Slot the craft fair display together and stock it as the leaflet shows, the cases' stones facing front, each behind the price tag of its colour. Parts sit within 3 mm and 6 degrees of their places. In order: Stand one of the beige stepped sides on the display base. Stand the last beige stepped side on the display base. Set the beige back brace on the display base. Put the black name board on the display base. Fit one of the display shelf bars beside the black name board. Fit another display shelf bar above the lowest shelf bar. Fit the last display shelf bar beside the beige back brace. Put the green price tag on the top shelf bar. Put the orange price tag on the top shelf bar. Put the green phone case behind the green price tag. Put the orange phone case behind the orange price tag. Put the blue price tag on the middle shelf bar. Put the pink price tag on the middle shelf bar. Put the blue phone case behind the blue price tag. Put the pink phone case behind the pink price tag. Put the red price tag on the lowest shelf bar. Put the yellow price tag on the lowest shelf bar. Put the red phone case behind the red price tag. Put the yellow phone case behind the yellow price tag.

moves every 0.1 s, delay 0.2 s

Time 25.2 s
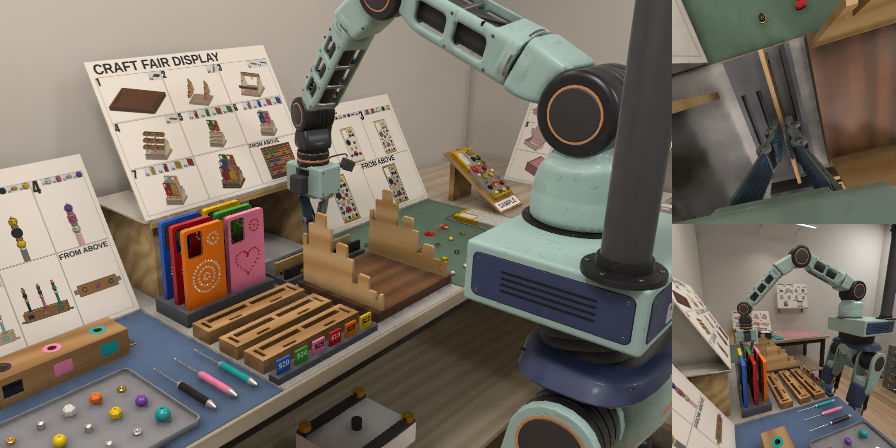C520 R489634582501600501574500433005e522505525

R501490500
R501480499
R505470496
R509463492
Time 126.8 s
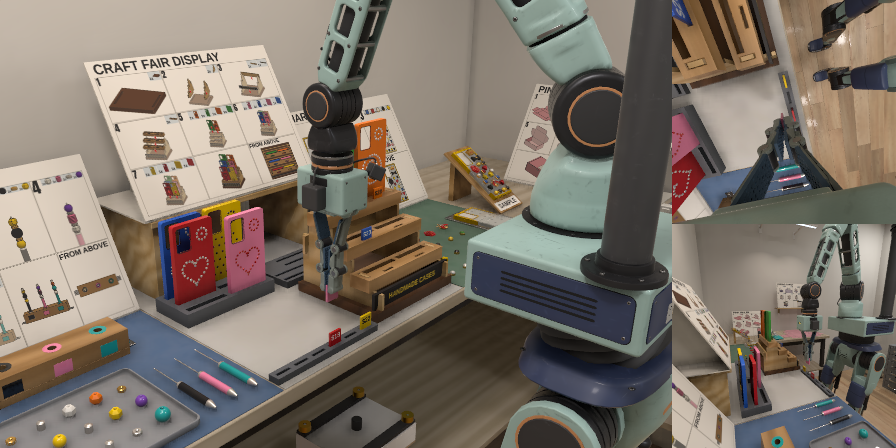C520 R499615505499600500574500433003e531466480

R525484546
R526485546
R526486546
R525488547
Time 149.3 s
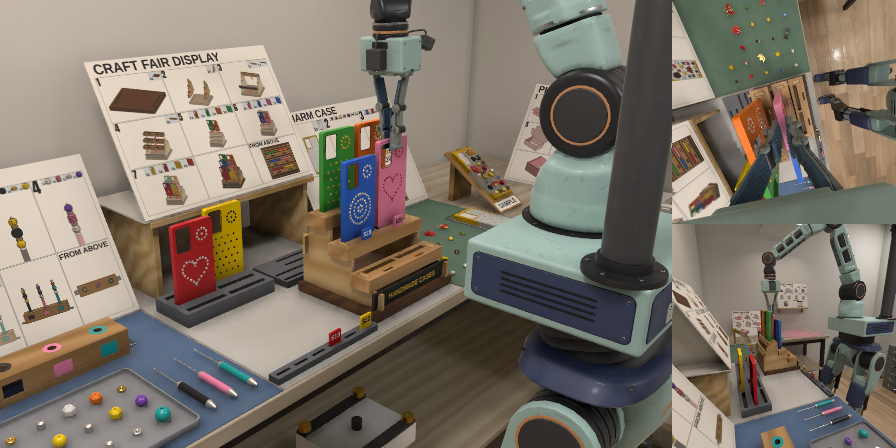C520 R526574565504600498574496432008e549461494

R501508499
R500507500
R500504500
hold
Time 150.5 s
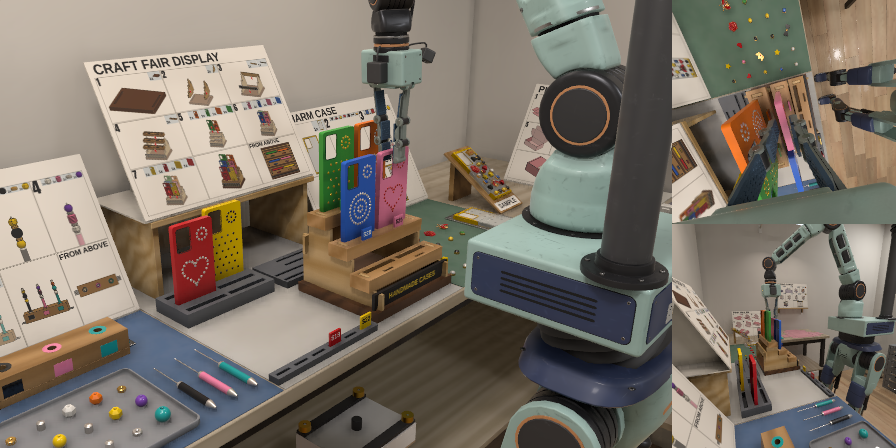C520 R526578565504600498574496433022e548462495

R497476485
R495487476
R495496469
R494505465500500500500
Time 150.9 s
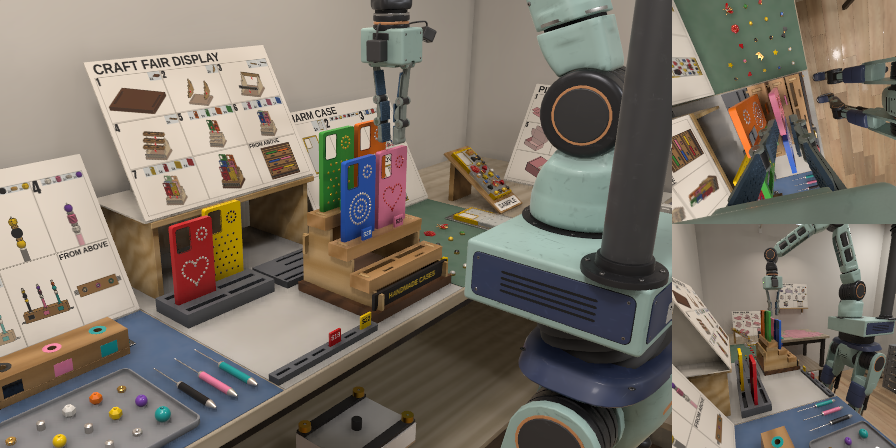C520 R525568561503600499574496433022e552458490

R493513464
R490520463
R488526463500499501500
R486530463500499501492
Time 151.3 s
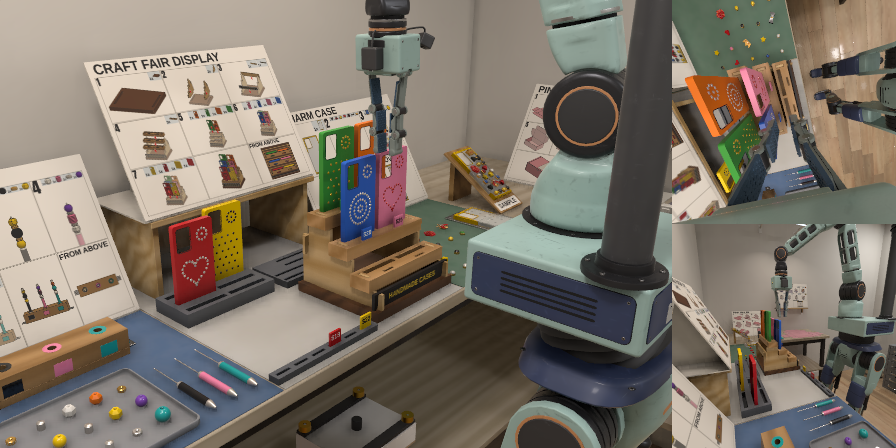C520 R522571545503600499574497433022e558455483

R485533464
R484536464500500501500
R483537465
R484538465501500501500
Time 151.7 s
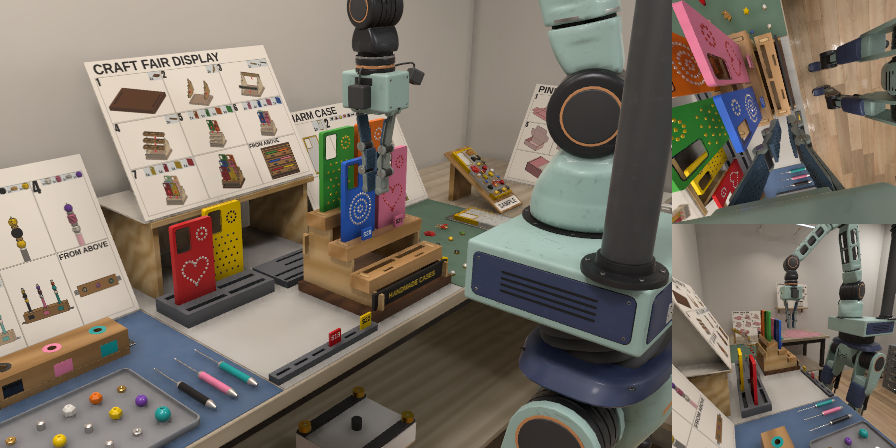C520 R515587528502600500575498434014e554456480

R484538466501499501500
R484538466
R484537468
R484536470500500502500
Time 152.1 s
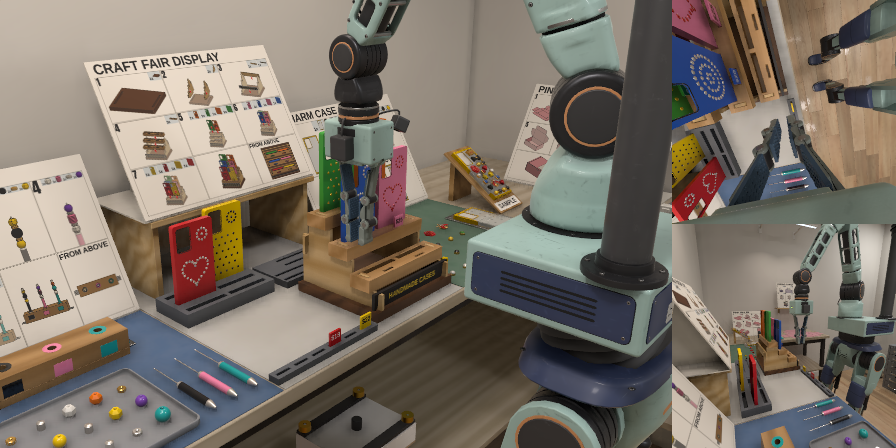C520 R508602515502600501575499434014e545459479

R485534472
R488532475
R489529478
R492523485
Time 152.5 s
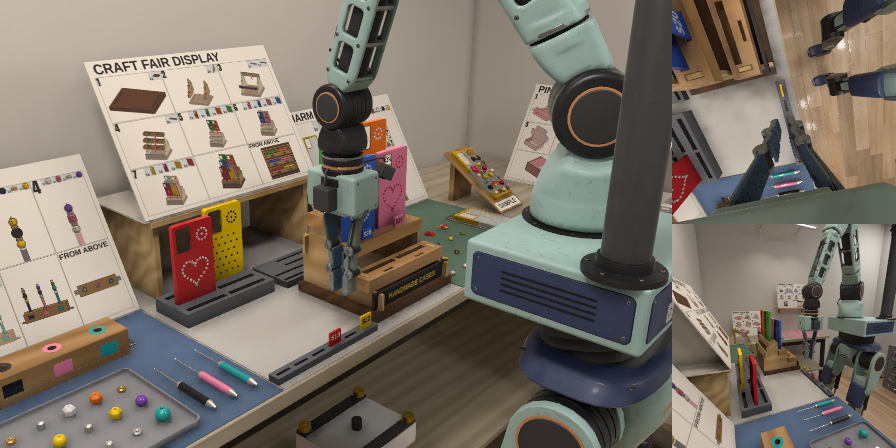C520 R501619501501600501575500434014e528468479

R497516494
R499510499
R500506500
R500503500
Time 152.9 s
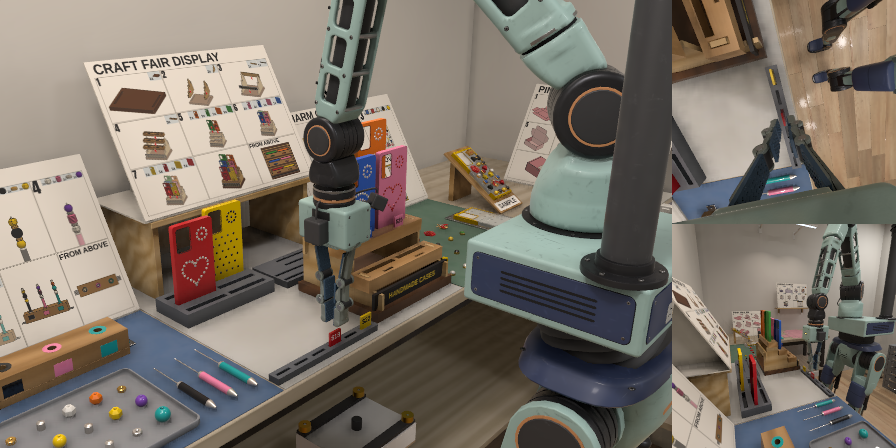C520 R499627497500600501575500434014e522473479

hold
hold
R500503500500501500500
R501507501500502500500
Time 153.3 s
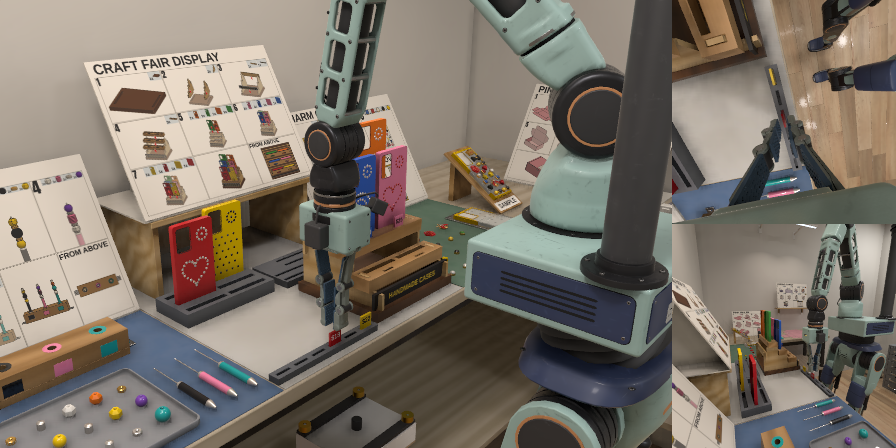C520 R499628497500600501575501434014e521474480

R501509501500502500500
R500509501
R500509500
R499508500
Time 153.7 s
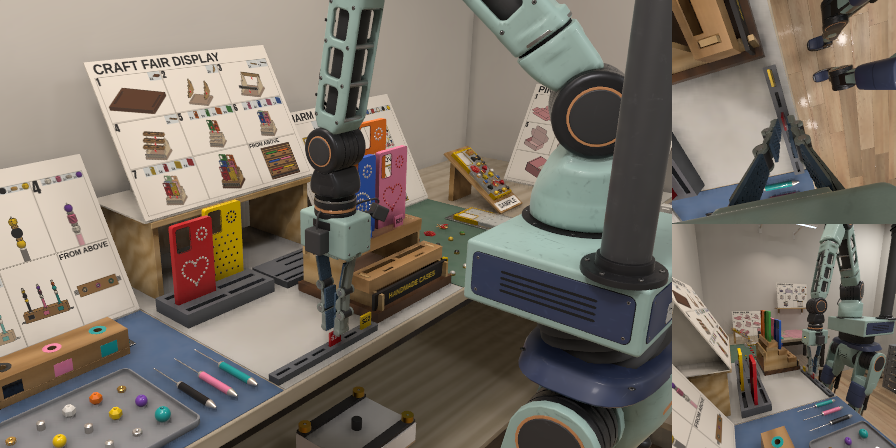C520 R499631497500600501574501433014e519476482

R499507500
R500505500
hold
hold
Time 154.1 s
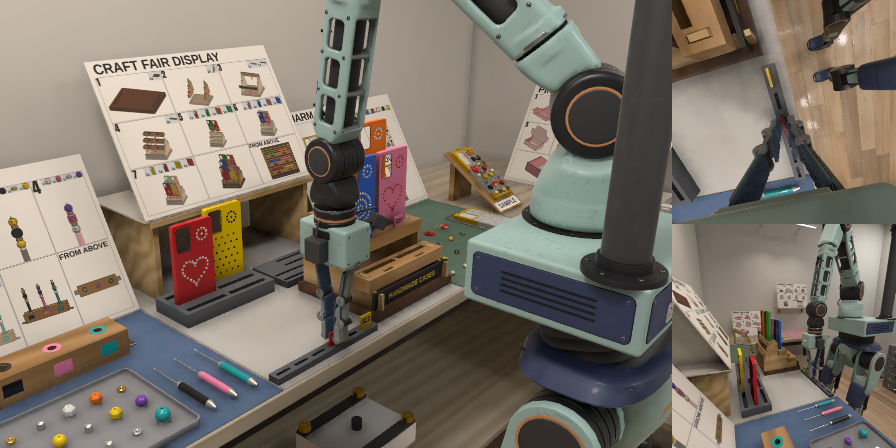C520 R499634497500600501574501433014e517479484

R500500500500500500486
hold
hold
hold
hold
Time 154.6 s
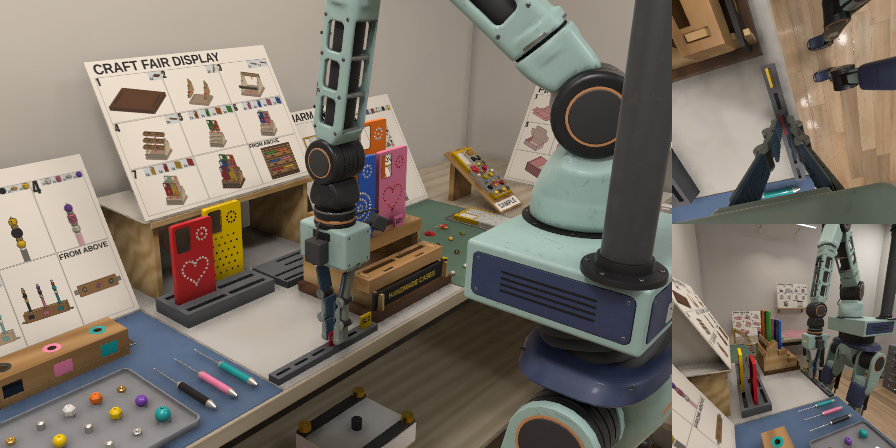C520 R499635497500600501574501433008e516479484

hold
R500498500
R500490500
R501481501
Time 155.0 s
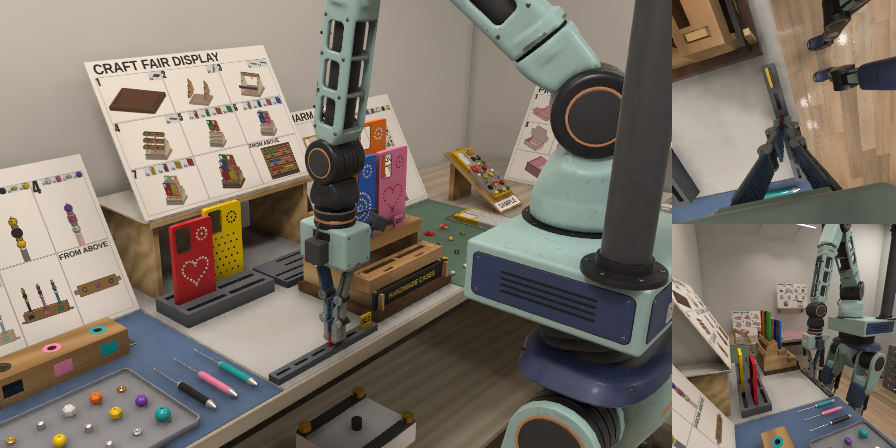C520 R499635497500600501574501433003e516479484

R507478508
R513479516
R518480524
R521480528
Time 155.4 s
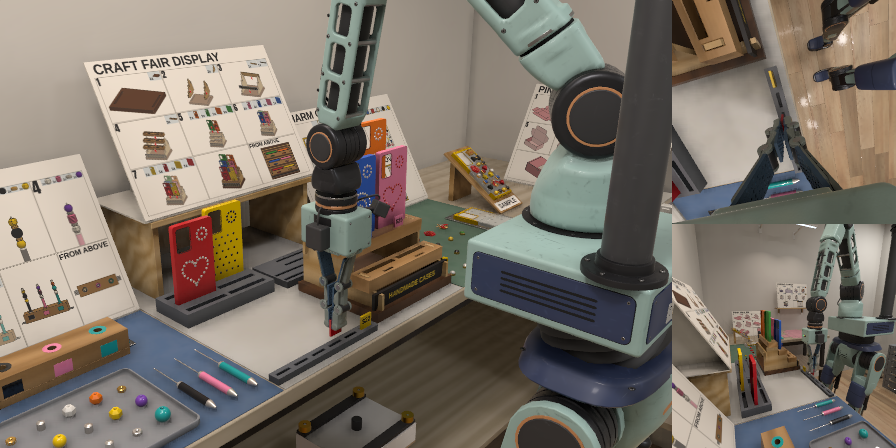C520 R500628498500600501574501433003e521474482

R523481532
R523482534
R522484535
R521487536
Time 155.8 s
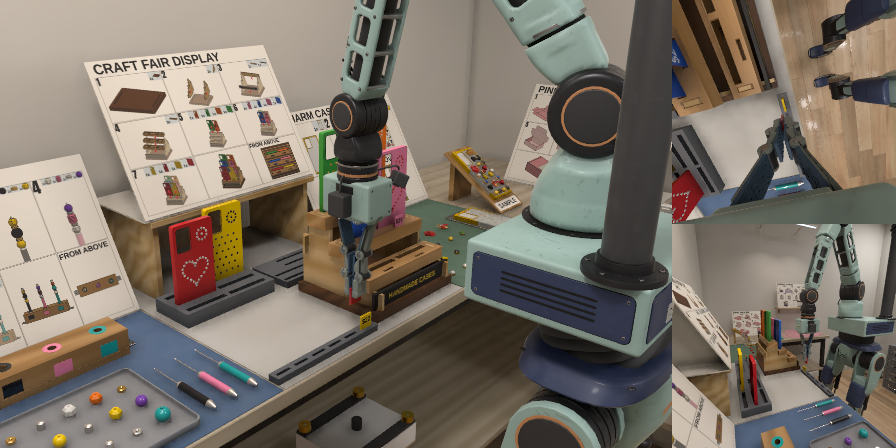C520 R509619510500600501574501433003e532467487

R519489536
R517492535
R514495530
R511499524501500499500
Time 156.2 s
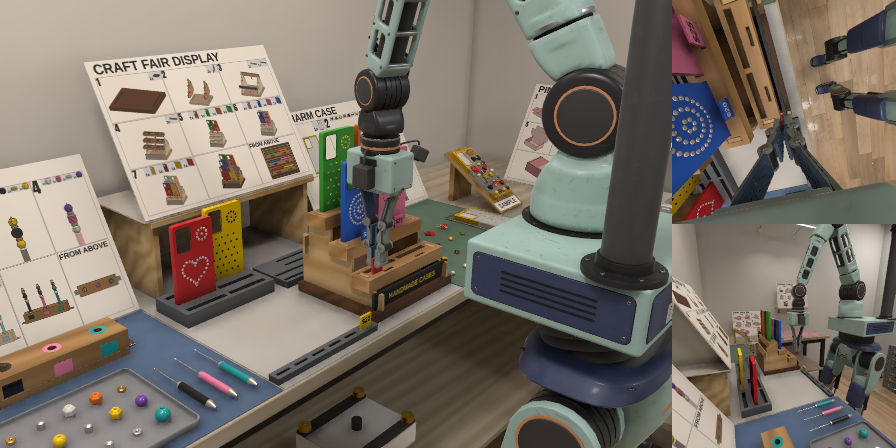C520 R519613527500600501574500433003e542464494

R506504514
R502508505
R500508501
R499505500
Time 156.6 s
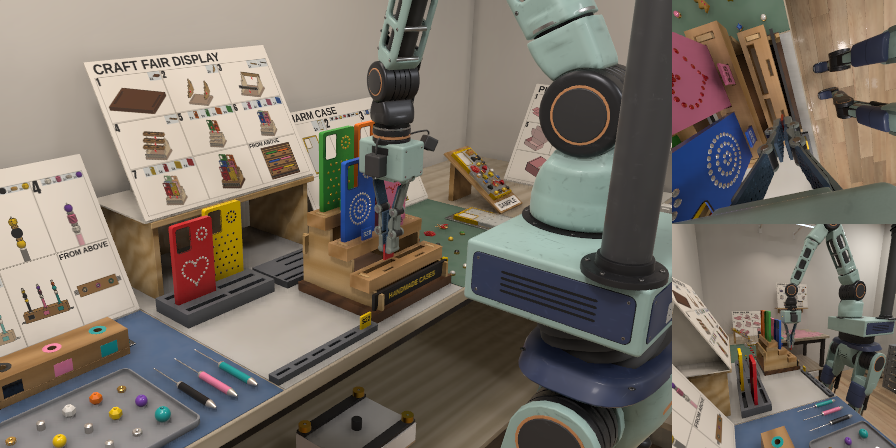C520 R523612536501600501574500433003e542465498

hold
R500501500
hold
hold
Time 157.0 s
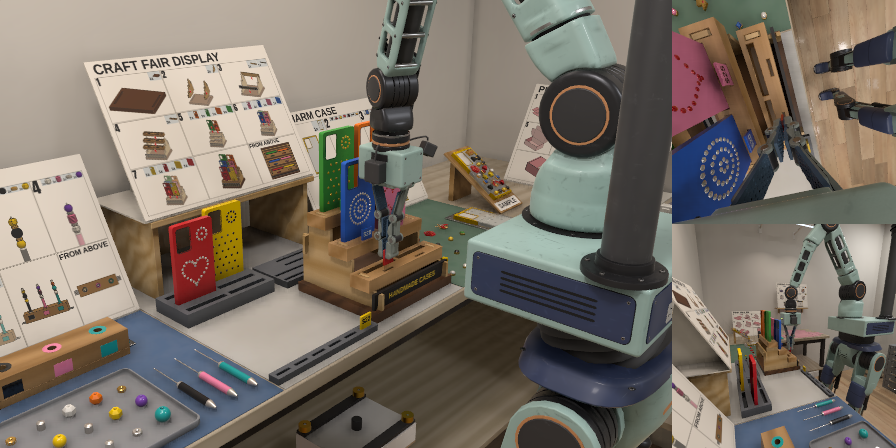C520 R523615536501600501574500433003e541467499

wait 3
R500501499
R501502499
R501503499
R500503500
R500503500
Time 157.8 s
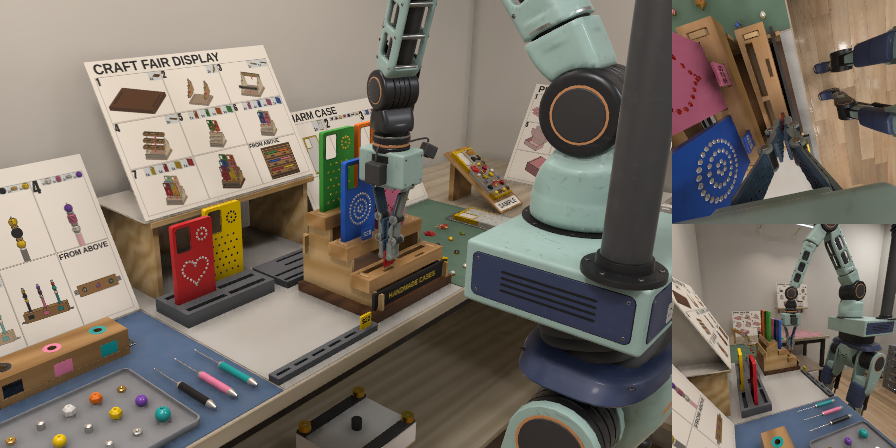C520 R524616535501600501574500433003e541467499

R500504500
R500505500
R499506500
R500507500
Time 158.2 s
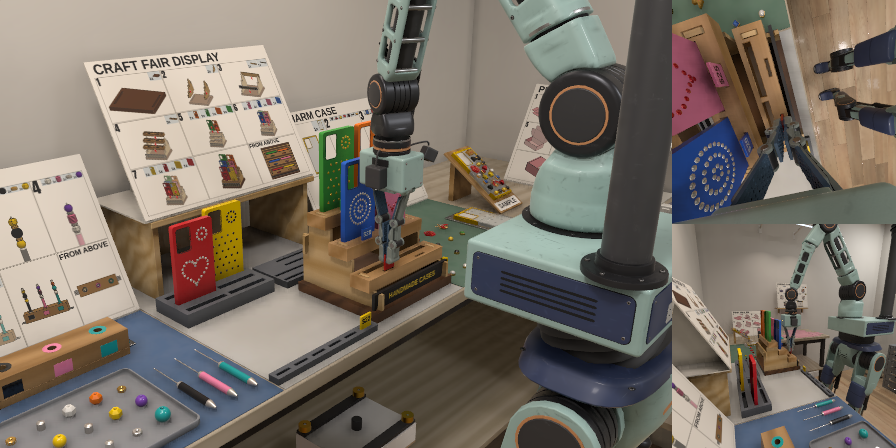C520 R524618535501600501574500433003e540468501

R500507500
R500504500
hold
hold
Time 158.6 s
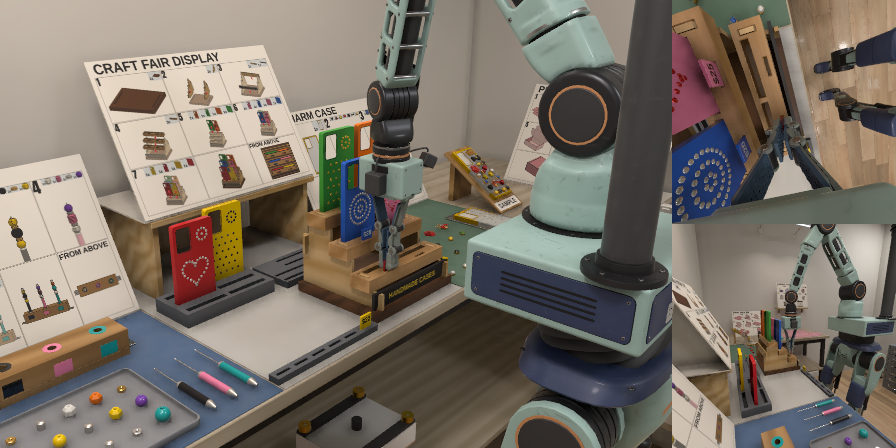C520 R523620535501600501574500433003e539469502

R500501500500501500514
R500501500500501500508
hold
hold
R500492500
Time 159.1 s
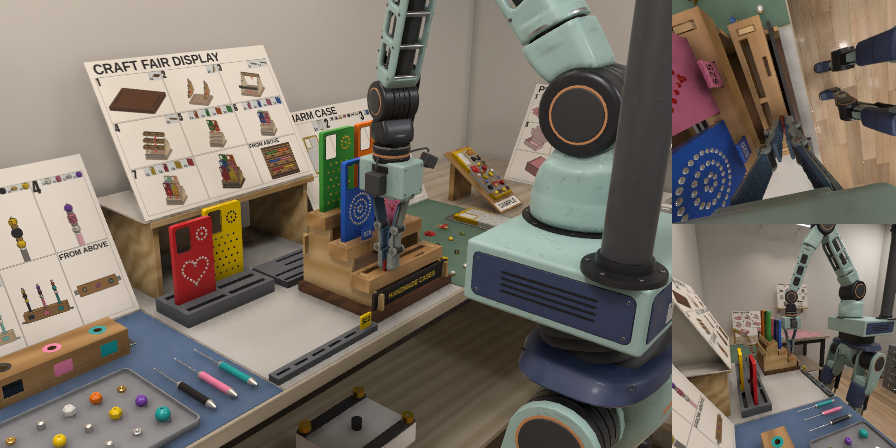C520 R523620535501600501573500432014e539470503

R500479500
R498475496
R494483488
R490494480
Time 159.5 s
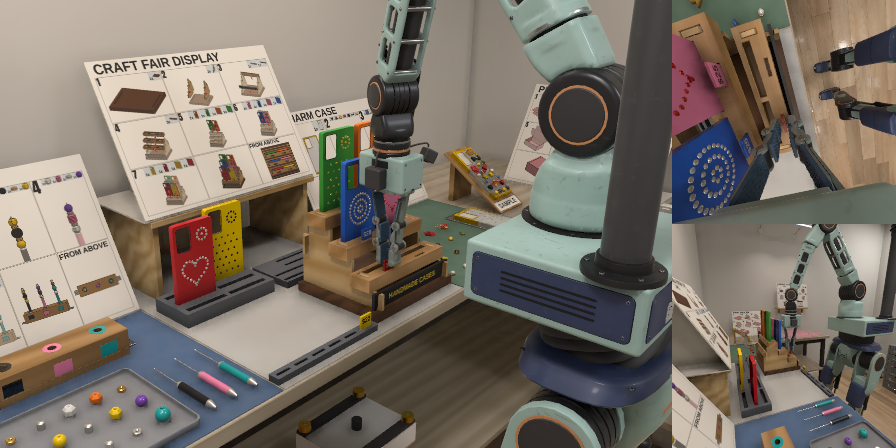C520 R523616535501600501573500432014e541467500

R488502475501499500500
R487507472
R487511472
R487515473
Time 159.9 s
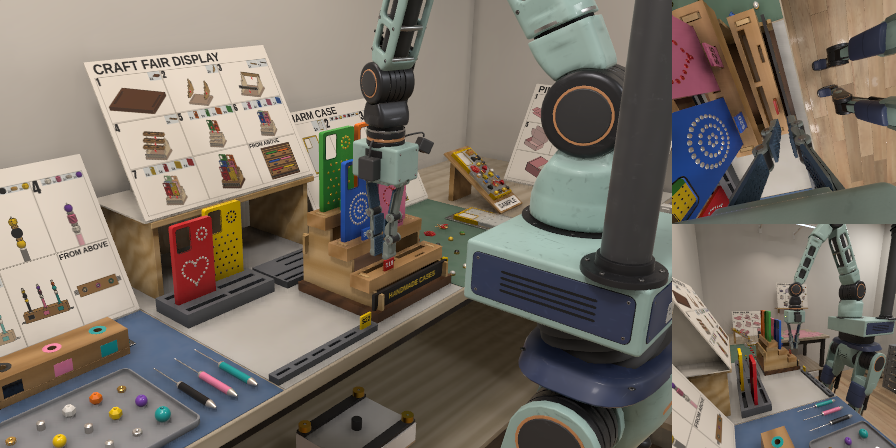C520 R520612528500600502574501433014e541464492

R488519474
R491521477
R494522482
R496519489
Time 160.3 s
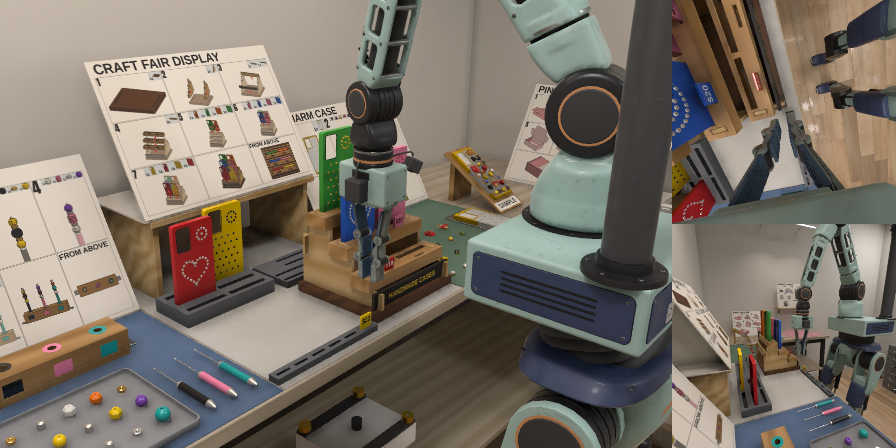C520 R513619515501600503574501433014e532468489

R498515495
R500510499
R500506500
R500503500
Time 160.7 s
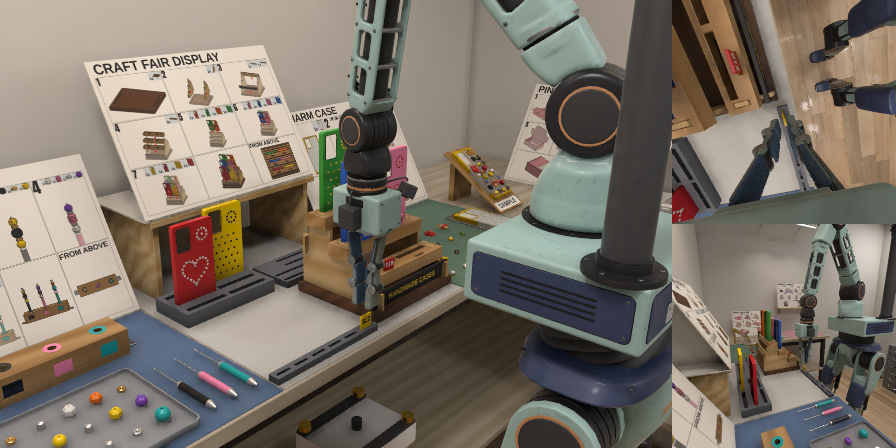C520 R512627511501600502574501433014e527473492

hold
hold
hold
R500503500
R500506500
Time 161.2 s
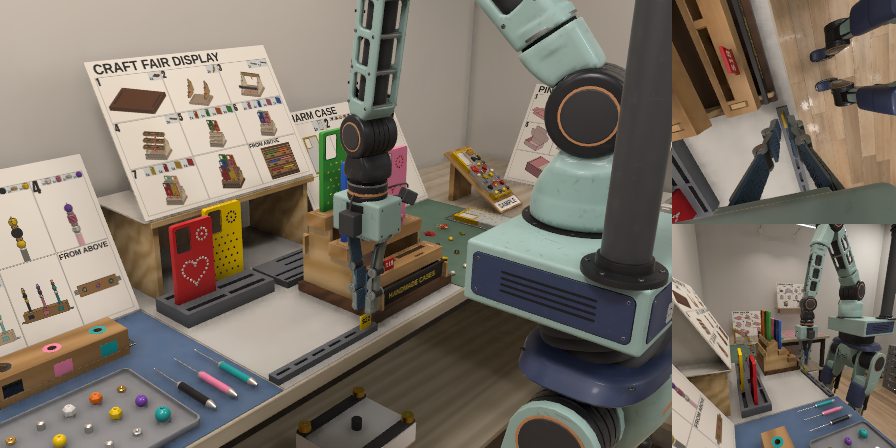C520 R512628511500600502574501433014e527473492

R500508500
R500509500
R500509500
R500509500
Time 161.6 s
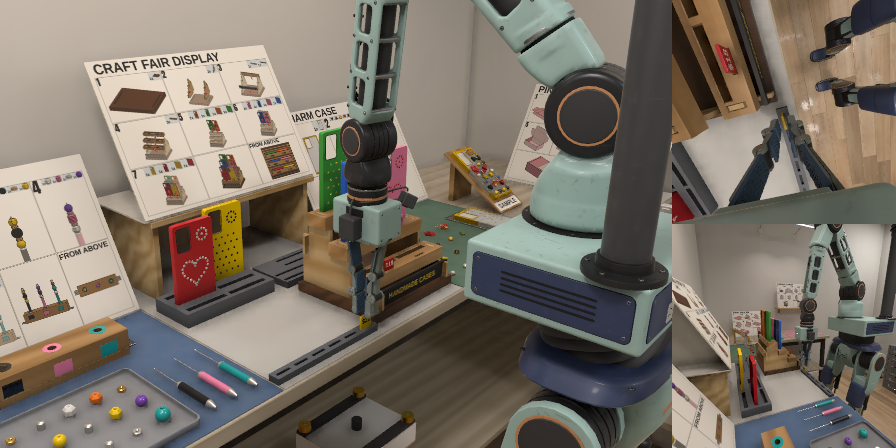C520 R512631511500600502574501433014e525476495

R500507500
R500504500
hold
hold
